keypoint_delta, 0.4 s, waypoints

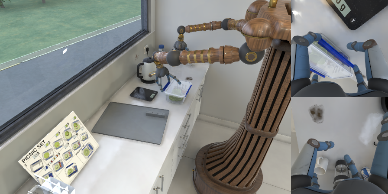R 333 933 2030, 0 100 -2, -55 2 84, 53, tips 0 -37 179, 146 0 158, 0 36 179, -146 0 157. L 162 1010 1612, 28 95 -13, -86 31 41, 165, tips 0 45 178, 85 -1 180, 0 -139 161, -87 1 179. Base. Camera 1102, -1 57 82, 100 2 0

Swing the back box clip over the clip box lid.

R500500500503500496498500504t500500500i501500500m500500500r500500500 L510486495505498497497500502t500499500i485499501m500499499r515500501 B500500500
